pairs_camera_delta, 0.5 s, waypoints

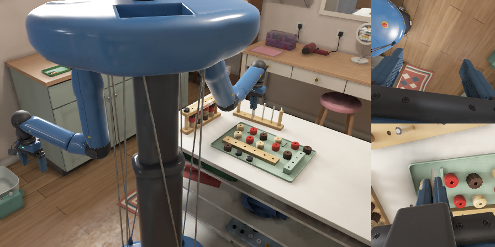R 364 -91 1774, -1 86 52, 81 31 -49, 7. L -638 177 1397, -2 85 52, -90 -23 36, 94. Base. Camera 1768, 2 -85 -52

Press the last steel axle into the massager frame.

R: position x=-26 y=-35 z=+73 rotation rx=+0.2 ry=+0.0 rz=+0.0 grip=-7 | L: position x=+0 y=+0 z=+0 | base forward=+0 left=+0 turn_left=+0.0
